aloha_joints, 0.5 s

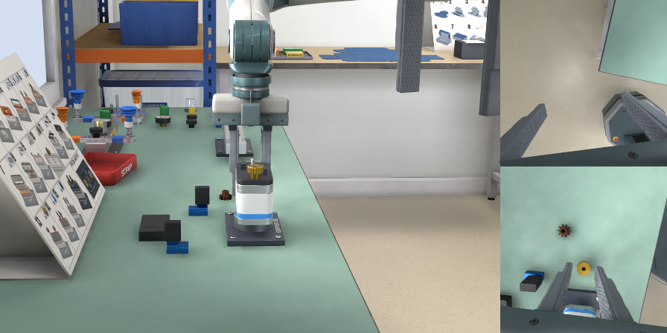R joints 85 38 -102 105 -98 77 1, 581 -189 38, 0 0 -100, -92 39 0, 39. L joints 89 52 -64 90 89 -115 37, 622 403 307, 0 0 -100, 0 -100 0, 128. Torso joints 682. Base. Camera 1125 1062 439, -39 -89 -26, -92 40 1
[1.550, 0.915, -1.114, 1.572, 1.557, -2.010, 0.652, 1.00, 1.484, 0.672, -1.772, 1.836, -1.714, 1.339, 0.013, 0.30, 0.682, 0.000, 0.000, 0.000]

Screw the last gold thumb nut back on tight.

[1.550, 0.915, -1.113, 1.572, 1.557, -2.010, 0.652, 1.00, 1.462, 0.665, -1.779, 1.824, -1.734, 1.325, 0.013, 0.30, 0.682, 0.000, 0.000, 0.000]
